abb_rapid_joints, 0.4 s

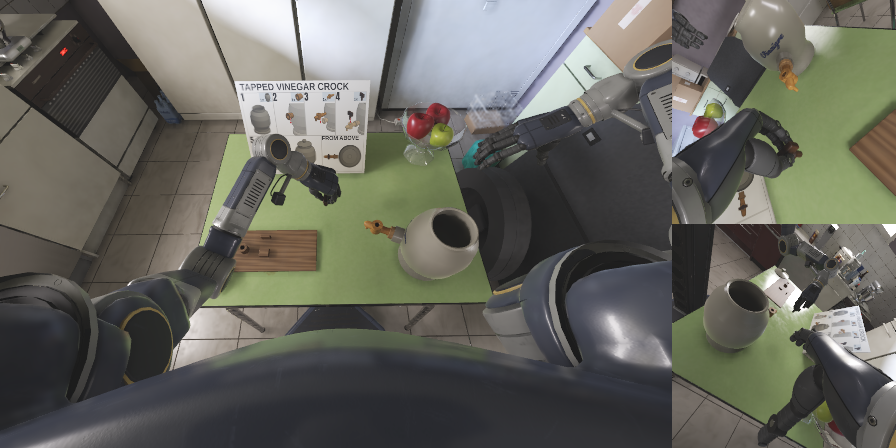R joints 71 86 -83 55 119 -102 -102, 440 -450 262, 0 0 -100, -1 100 0, 96, tips 15 -29 113, 21 123 113, 4 124 114, -12 124 111, -29 119 90. L joints 15 34 -43 80 55 -85 -73, 473 5 105, 17 -3 -99, 20 98 1, 8, tips 15 -35 124, 23 -59 125, 6 -57 126, -10 -41 57, -22 -41 52. Torso joints 612. Base. Camera 96 -5 692, 44 -2 -90, -6 -100 0
T_ROB_R: MoveAbsJ [70.9,86.1,-83.2,55.3,119.4,-102.4,-101.6], vmax, fine, tool0;
T_ROB_R: g_MoveTo 96.0;
T_ROB_R: Set_thumb [14.9,-29.2,113.1];
T_ROB_R: Set_index [21.3,122.7,112.7];
T_ROB_R: Set_middle [4.3,123.7,114.3];
T_ROB_R: Set_ring [-12.3,123.8,110.6];
T_ROB_R: Set_little [-29.0,119.5,90.0];
T_ROB_L: MoveAbsJ [15.0,34.3,-42.6,80.0,55.5,-85.1,-73.3], vmax, fine, tool0;
T_ROB_L: g_MoveTo 7.8;
T_ROB_L: Set_thumb [15.1,-35.3,124.4];
T_ROB_L: Set_index [23.3,-59.1,125.3];
T_ROB_L: Set_middle [6.3,-57.1,125.8];
T_ROB_L: Set_ring [-9.9,-41.1,56.9];
T_ROB_L: Set_little [-21.6,-41.0,51.6];
Set_torso [612.4];
Set_base [0.0,0.0,0.0];

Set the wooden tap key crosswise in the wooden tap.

T_ROB_R: MoveAbsJ [70.9,86.1,-83.2,55.3,119.3,-102.3,-101.6], vmax, fine, tool0;
T_ROB_R: Set_thumb [14.8,-29.4,113.0];
T_ROB_R: Set_middle [4.3,124.0,113.9];
T_ROB_R: Set_ring [-12.4,123.8,110.6];
T_ROB_R: Set_little [-29.2,120.1,89.3];
T_ROB_L: MoveAbsJ [5.6,37.8,-45.0,84.5,57.7,-87.8,-65.9], vmax, fine, tool0;
T_ROB_L: g_MoveTo 0.0;
T_ROB_L: Set_thumb [15.3,-45.3,121.3];
T_ROB_L: Set_index [22.8,-55.1,123.4];
T_ROB_L: Set_middle [5.6,-51.8,123.0];
T_ROB_L: Set_ring [-9.9,-42.1,55.9];
T_ROB_L: Set_little [-21.3,-41.1,51.3];
